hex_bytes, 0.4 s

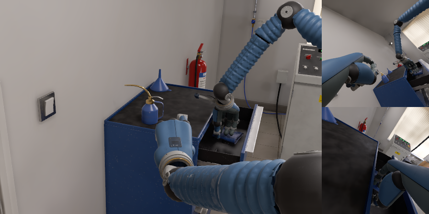R 332 775 1622, -3 100 5, 50 -3 87, 46, tips 26 40 198, 38 112 202, 6 112 203, -23 111 196. L 64 547 1011, -7 64 76, 6 77 -64, 0, tips 56 -124 151, 50 -175 193, 10 -64 104, -18 -60 95. Camera 840, 1 37 93, 100 -4 0

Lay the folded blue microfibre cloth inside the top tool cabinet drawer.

80485F8028157FA801BF28008008007FC7B07F38077B97F37FE7B77F4800800800800800800FFF800800800800800800800800800800800800
